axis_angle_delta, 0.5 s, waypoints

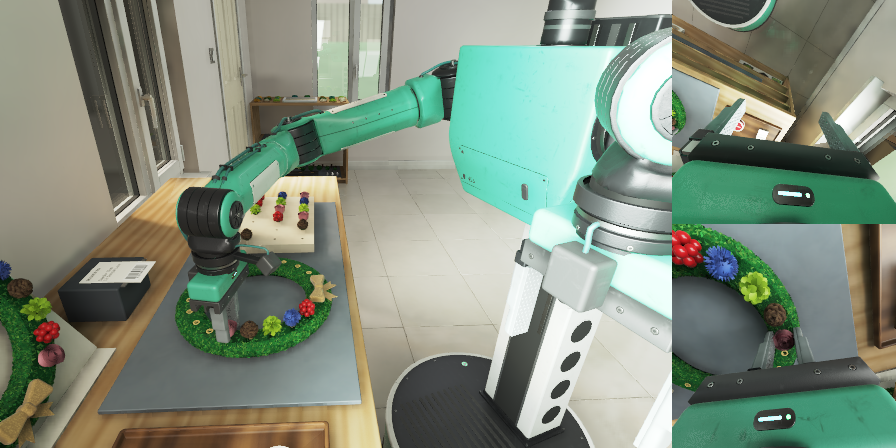R 667 17 58, -1 0 -100, 51 86 0, 28. L 417 402 252, 0 0 -100, 0 100 0, 110. Base. Camera 677 544 485, -32 -84 -43, -94 35 1

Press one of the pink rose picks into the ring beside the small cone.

right position: 0.0 0.0 0.1; rotation: -0.37 0.34 0.86 0.1; gripper: 4.3
left position: 0.0 0.0 0.0
base: 0.0 0.0 0.0
